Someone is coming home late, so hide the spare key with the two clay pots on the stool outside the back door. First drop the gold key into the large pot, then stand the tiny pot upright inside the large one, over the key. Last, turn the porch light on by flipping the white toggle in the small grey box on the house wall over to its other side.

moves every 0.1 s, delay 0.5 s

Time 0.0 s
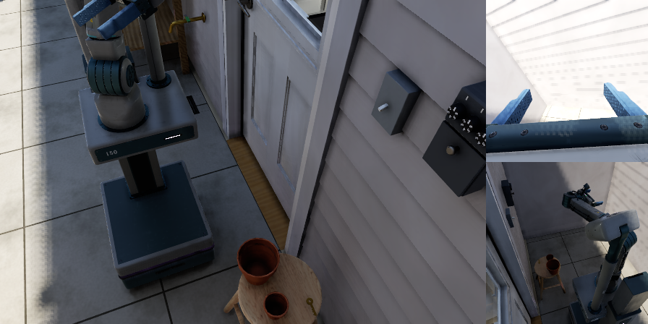C549 R433587401430527434438523575110e413579503

hold
R500501500
R500505500e500505500
R500511500e500511500
R500516500e500517500
R500520500e500520500
R500525500e500522500
R500527500e500523500
R500526500e500523500
R500523500e500523500
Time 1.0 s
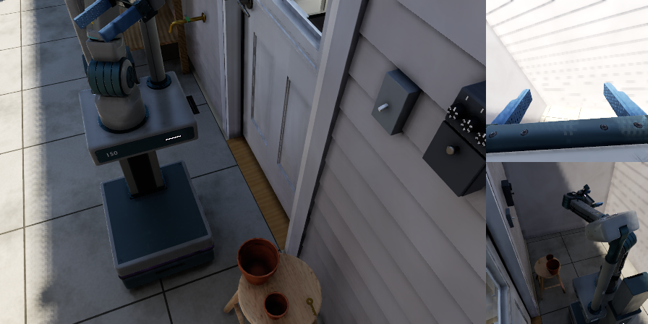C549 R433589401430527434438523575110e413581503

R500522500e500523500
R500523500e500523500
R500523500e500523500
R500524500e500523500
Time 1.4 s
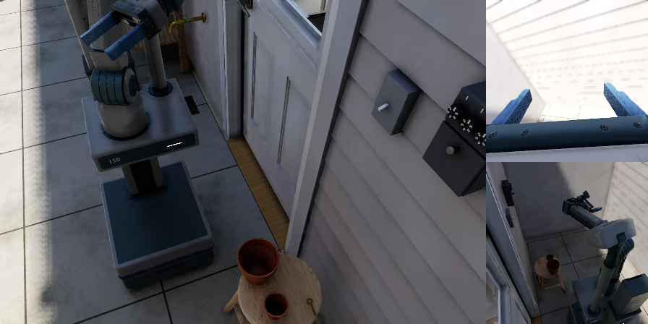C549 R433599401430527434438523575110e413589503

R500524500e500523500
R499522499e500523500
R500522499e500523500
R500522500e500523500
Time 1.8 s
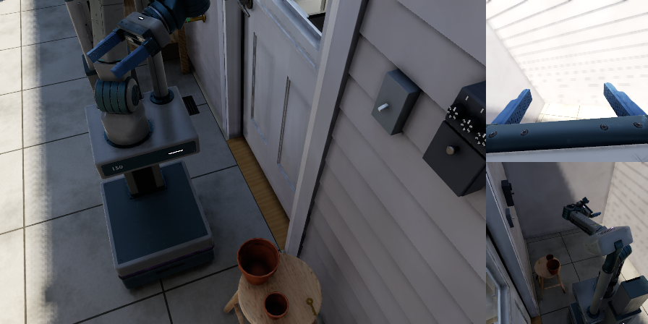C549 R433608401430527434438523575110e413599503

R500523500e500523500
R499522500e500523500
R499523500e500523500
R500523500e500523500
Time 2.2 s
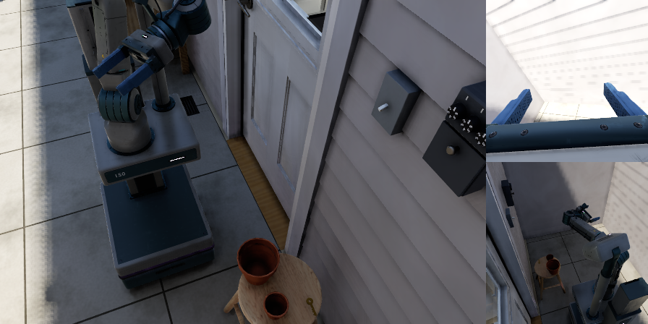C549 R433618401430527434438523575110e413608503

R500523500e500523500
R500523500e500523500
R500523500e500523500
R500520500e500523500
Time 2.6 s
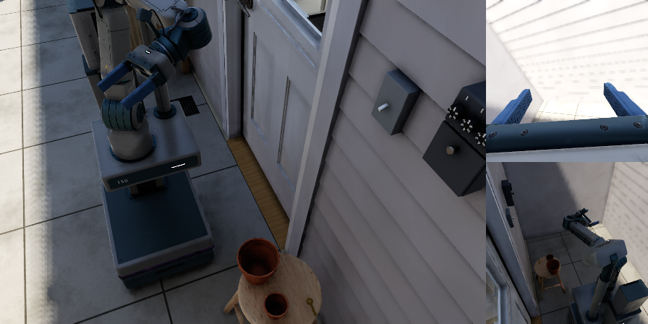C549 R433627401430527434438523575110e413617503

R500516500e500523499
R500510500e500516499
R500505500
hold
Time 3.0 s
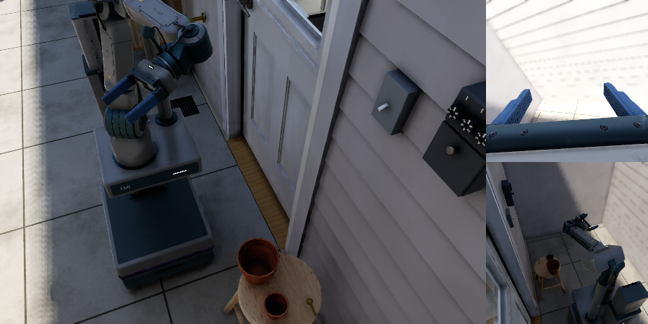C549 R433636401430527434438523575110e413626503

hold
hold
R506508499500501498500
R513518497500503495500
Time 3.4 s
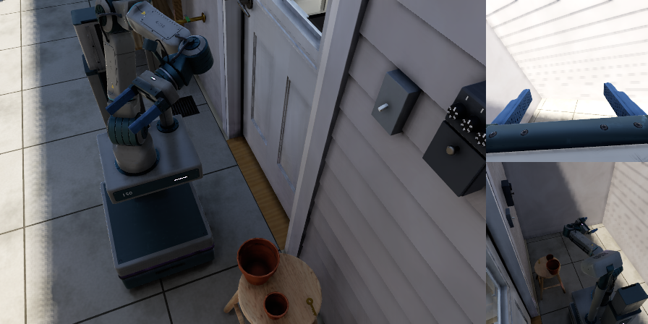C549 R433643401430527434438523575110e413635503

R523532494499506491500
R530542493499508488500
R534548492499509486500
R535549492499509484500
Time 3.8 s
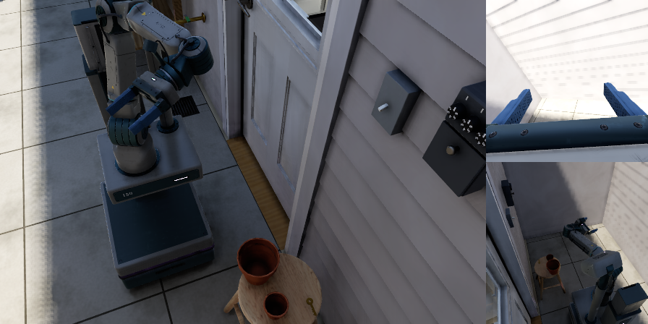C549 R433643401430527434438523575110e413635503

R536549492499510484500e506510420
R538550492499510484500e518514438
R539551492498511484500e527514457
R538550493498511483500e529514469
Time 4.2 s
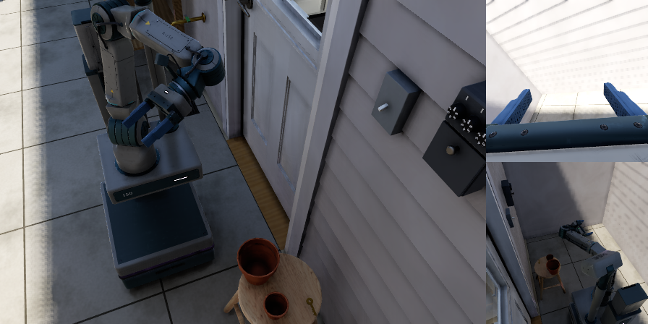C549 R441654399429534438446530579110e413633489

R538549493499511483500e527515472
R538549493499510482460e524517470
R537549492499510482460
R537548492498510482460
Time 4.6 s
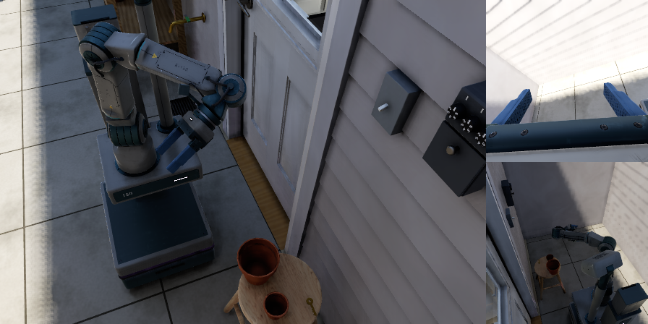C549 R456674396430548447465542584110e415636459

R538548493499511482465
R538547493499511482500
R537547492499511482500
R537546492498510482500e516521479
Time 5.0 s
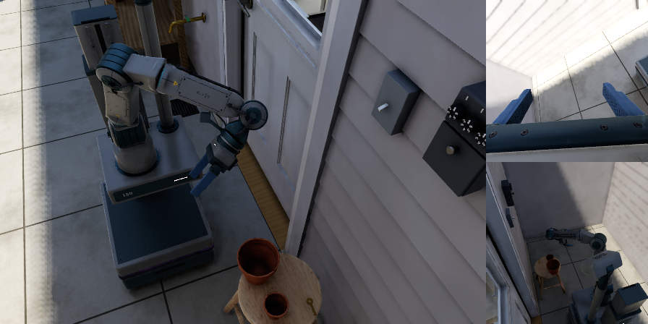C549 R471694393436563456489549586092e427642446

R537546492498510482500e514522479
R538546492498510482500
R539546492498511482500
R539546491498511481500
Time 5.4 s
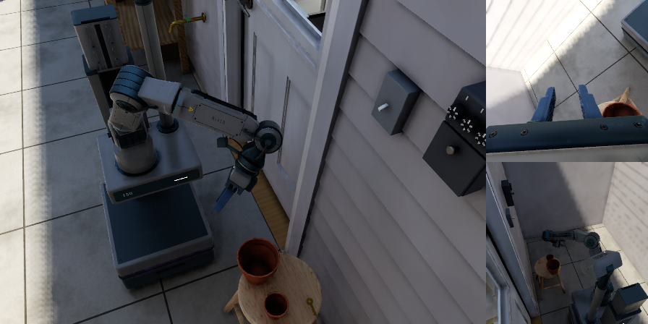C549 R486713390446576463514551585035e435650435

R539546491498510481500
R539546490498510482500
R540546490498510482500e516527485
R540546490499510482500
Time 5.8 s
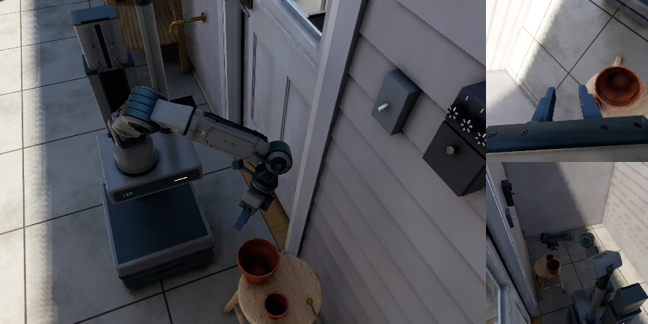C549 R502732387461586468539547579035e442659427

R540546490499510482500
R540546490498510483500
R540546490498509484500
R540545490498509484500
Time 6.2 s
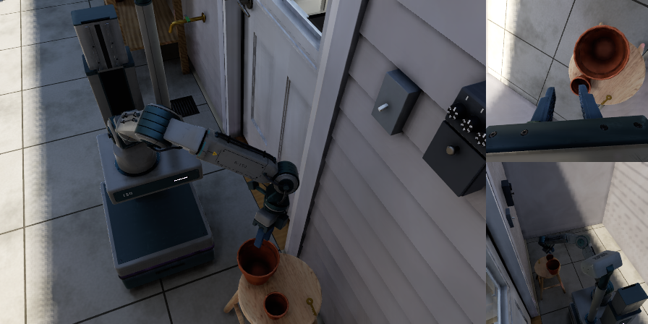C549 R517751383478593470561537570035e449669422

R539545489498509484500e519537495
R537542490498508485500e519537497
R529534492498506488500e514531498
R522522495498504492500e511522501
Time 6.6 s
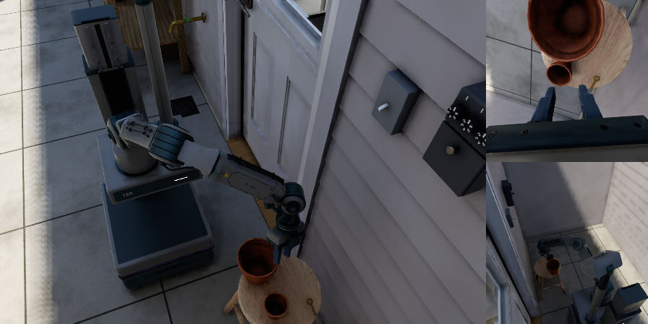C549 R533770380496595470577522559035e457681417

R511511496e505511502
R504503497499500498500
hold
hold
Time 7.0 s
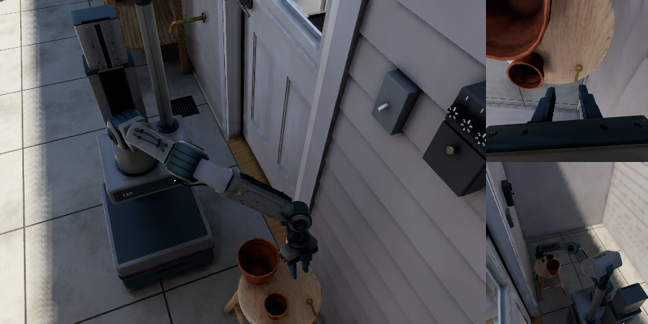C549 R549788376511594468587506548035e465696416

R500499500
hold
hold
hold
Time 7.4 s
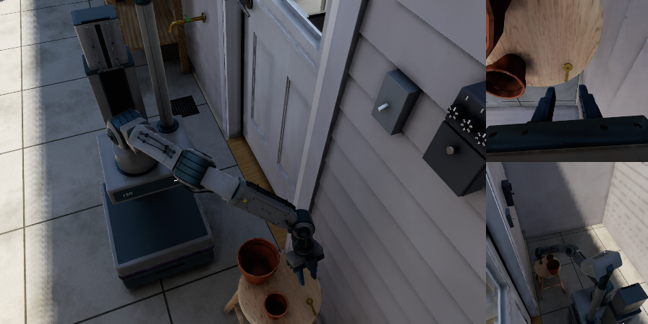C549 R555794374517592466589500545035e469702416

R500499500
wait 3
R502509497
R504519494
R507534490501501500500
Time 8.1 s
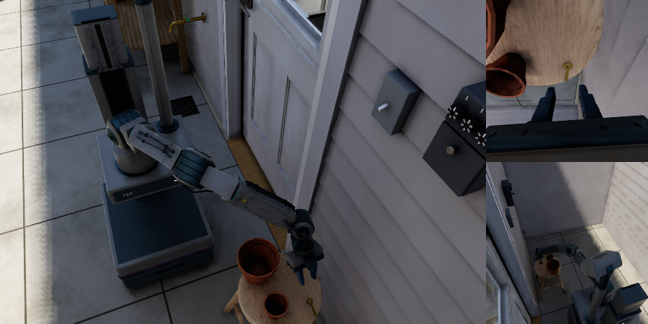C549 R555794374517592466589500545035e468702416

R509541486
R509544485
R508539486
R506531488
R505525491
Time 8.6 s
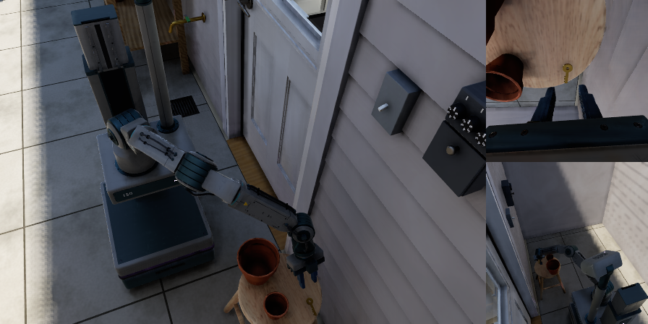C549 R556799373517592466589500545035e470705416

R503516494
R501509496
hold
R500505499
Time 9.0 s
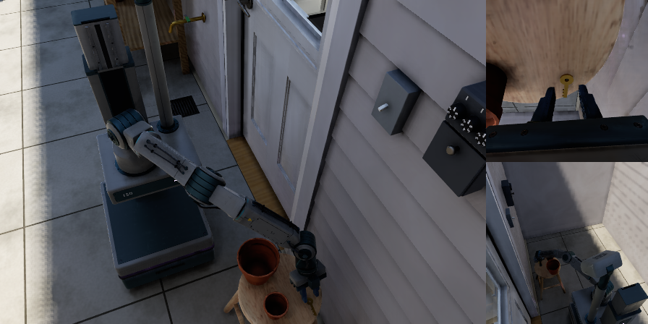C549 R559815367517593466590500544035e475723418

hold
hold
R500504500
R500503500500500500465
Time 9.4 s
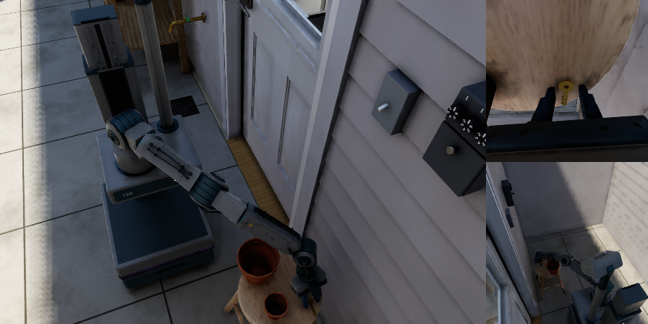C549 R560820365517593466590500544035e477733420

hold
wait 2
R500501499
R500494500501501499500
R500483500502502499500
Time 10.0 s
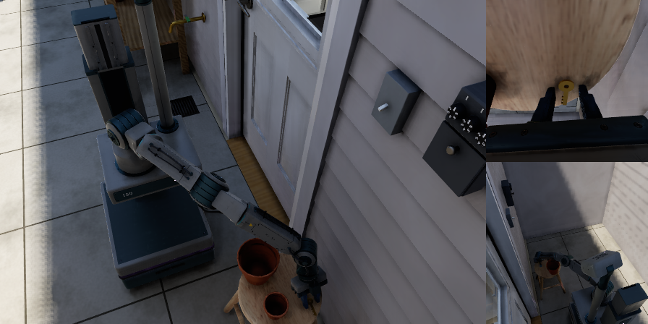C549 R560820365516592466590500544028e477733420

R500465500503503499500
R500453501504503499500e490467492
R499445502504503499500e488463491
R496445503504504499500
R491448507505504499500
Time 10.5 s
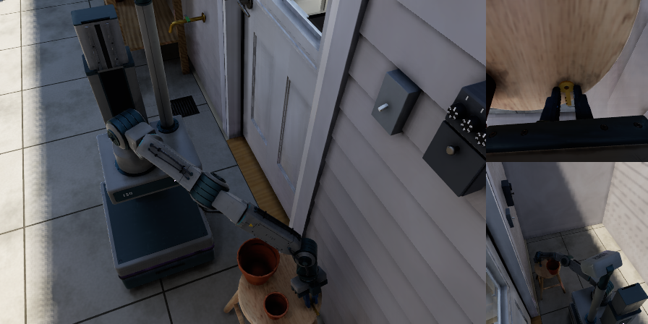C549 R560820365517593466590500544018e477733420

R483451511505505498500
R474459517506505498500
R466469523506505499500
R459482527506505499500e461452491
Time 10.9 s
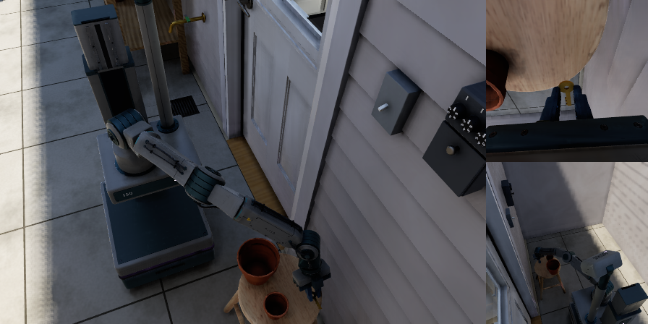C549 R560803365517594470592496540018e474720417

R455491530505505499500e461456494
R452498530505504499500
R453501531505504499500
R453502530505504499500
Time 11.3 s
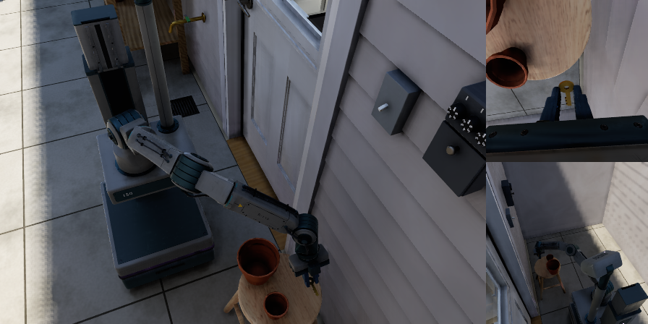C549 R554783369518595474594492534018e465701414

R456502529505504499500
R464502523504503499500
R475502516
R487501508502501500500
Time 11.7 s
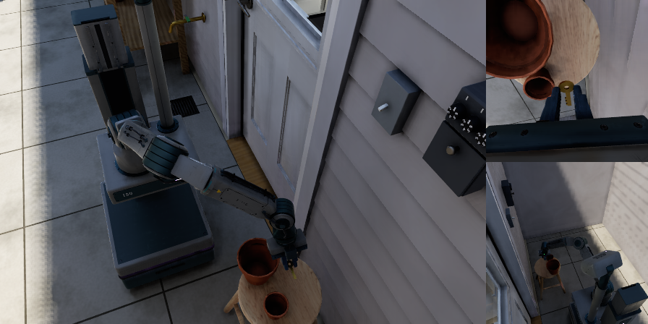C549 R537778381518596479596488527018e450682411

hold
hold
hold
hold
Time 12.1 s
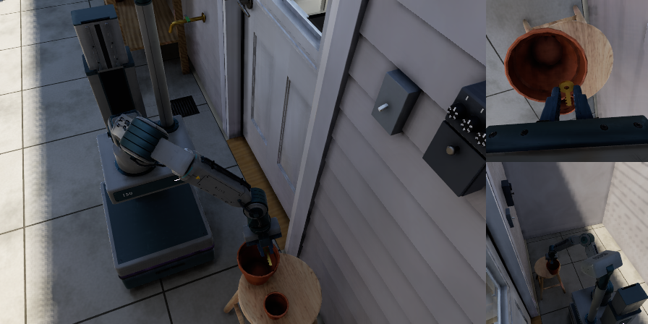C549 R520779392519597484597484521018e439670414

hold
hold
R500501500
hold
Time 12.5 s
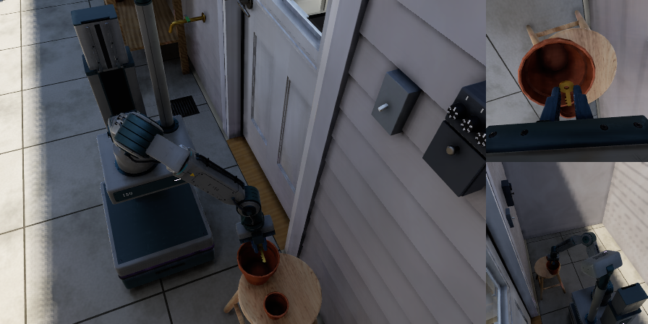C549 R517779394519597485597484520018e437668415

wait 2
R500507500501501501500e502507496
R500516500502502502500e506513493
R500530500504505504500e513521489
R500538500505507505500e518527488
R500544501505507506500e520532487
R500543501505507505500
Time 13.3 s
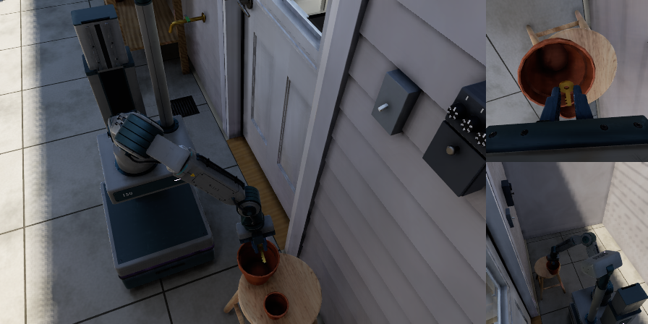C549 R517779394519597485597484520018e437668415

R500536501504505504500
R499529500502503502500
R500518501501501501500
R500510501500501500514
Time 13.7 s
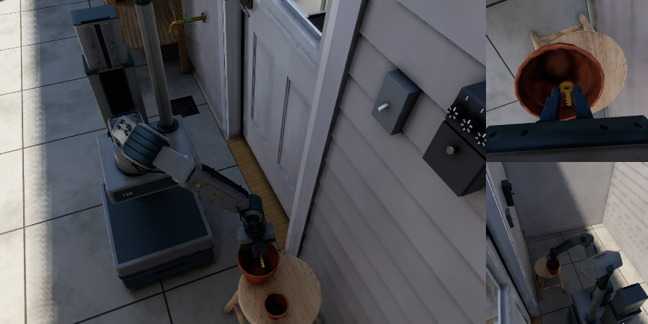C549 R517790394513599489598488513018e442676411

R500504500500501500509
R500501500500500500500
hold
hold
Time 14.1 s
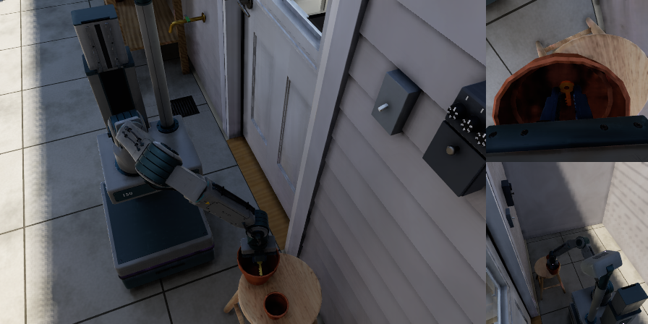C549 R517805394507600494600493506018e448687407

hold
R500491499500501499500
R500481499500502498500
R500466496501504496500
